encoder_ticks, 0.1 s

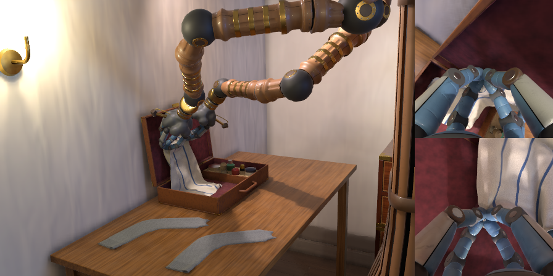R joints -63 60 97 96 149 56 69, 836 -125 1013, 65 1 -76, 31 91 27, 1, tips 0 -6 177, 9 6 178, -1 14 171, -15 1 175. L joints 21 90 -127 88 -143 37 97, 860 27 1013, 62 -20 -76, 76 -11 64, 0, tips 0 8 179, 9 -1 179, 1 -11 179, -12 0 179. Torso joints 524. Base. Camera -35 1590 1484, 40 -88 -25, -92 -40 -5
1333,2726,3146,3141,3741,2689,2836,1,0,-6,177,9,6,178,-1,14,171,-15,1,175,2283,3076,602,3050,422,2468,3147,0,0,8,179,9,-1,179,1,-11,179,-12,0,179,524,0,0,2048

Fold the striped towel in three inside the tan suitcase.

1315,2720,3156,3157,3750,2689,2833,0,0,15,162,-25,0,151,0,-3,160,12,0,156,2295,3070,606,3070,403,2482,3156,0,0,-17,161,-28,0,151,0,25,151,24,0,152,524,0,0,2048
